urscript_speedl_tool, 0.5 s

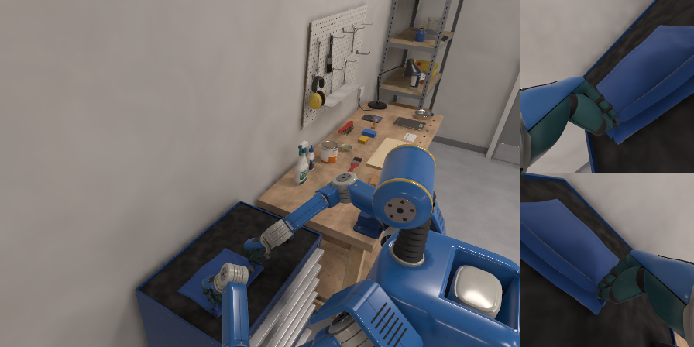R -10 1050 1017, 1 100 0, -82 1 57, 0, tips 15 35 126, 21 51 126, 4 49 126. L -143 1049 838, 1 100 0, 82 -1 -57, 0, tips 15 -31 124, 20 -47 124, 4 -45 125. Base. Camera 2059, 1 53 85, 100 -2 0

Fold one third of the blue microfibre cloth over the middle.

speedl(in_tool([-0.001, 0.009, 0.027, 0.00, 0.00, 0.00]), a=5) # right
rq_move(255) # right
set_thumb([0.000, 0.000, 0.000]) # right
set_index([0.000, 0.000, 0.000]) # right
set_middle([0.000, 0.000, 0.000]) # right
speedl(in_tool([0.000, -0.012, 0.026, 0.00, 0.00, 0.00]), a=5) # left
rq_move(255) # left
set_thumb([0.000, 0.000, 0.000]) # left
set_index([0.000, 0.000, 0.000]) # left
set_middle([0.000, 0.000, 0.000]) # left
set_base([0.000, 0.000, 0.000])
